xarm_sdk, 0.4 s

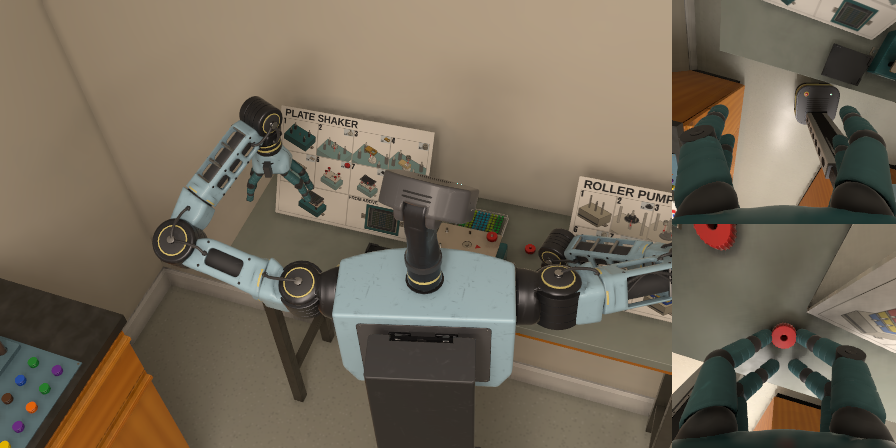R 315 -264 16, 0 0 -100, 17 -99 0, 21, tips 19 -19 131, 19 19 131, -19 12 129, -19 -13 129. L 379 346 345, 0 0 -100, 0 -100 0, 112, tips 19 66 131, 19 -66 131, -19 -66 131, -19 66 131. Base. Camera -830 -96 1638, 64 17 -75, 12 -98 -12
right.set_servo_cartesian([314.9, -263.7, 15.8, 179.9, 0.2, 9.6])
right.set_gripper_position(162)
right.move_thumb(18.6, -18.5, 130.9)
right.move_index(18.6, 18.9, 131.0)
right.move_middle(-18.6, 12.3, 129.0)
right.move_ring(-18.6, -13.1, 129.2)
left.set_servo_cartesian([379.2, 346.3, 344.7, 180.0, 0.1, 0.0])
left.set_gripper_position(850)
left.move_thumb(18.6, 66.1, 131.0)
left.move_index(18.6, -66.1, 131.0)
left.move_middle(-18.6, -66.1, 131.0)
left.move_ring(-18.6, 66.1, 131.0)
base.move(0.0, 0.0, 0.0)

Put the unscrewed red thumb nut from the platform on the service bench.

right.set_servo_cartesian([315.0, -261.9, 14.0, 180.0, 0.1, 9.7])
right.set_gripper_position(48)
right.move_thumb(18.6, -14.9, 129.9)
right.move_index(18.6, 12.2, 129.1)
right.move_middle(-18.6, 11.9, 128.8)
right.move_ring(-18.6, -13.2, 128.7)
left.set_servo_cartesian([379.0, 346.3, 344.7, 180.0, 0.1, 0.0])
